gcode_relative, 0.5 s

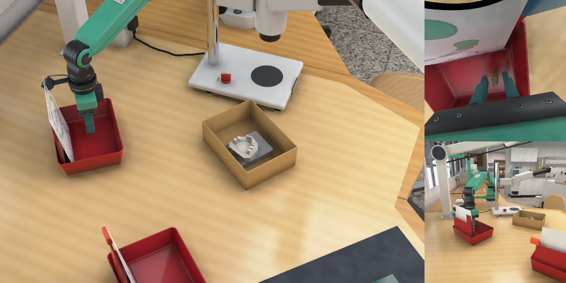R 639 -204 924, 6 -2 -100, -79 -62 -4, 32. Camera 1513 496 2024, -62 -25 -74, -36 93 -1

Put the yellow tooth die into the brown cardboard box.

G91 G1 X0.0 Y0.0 Z0.0 A0.2 B0.0 C0.0 S7.6
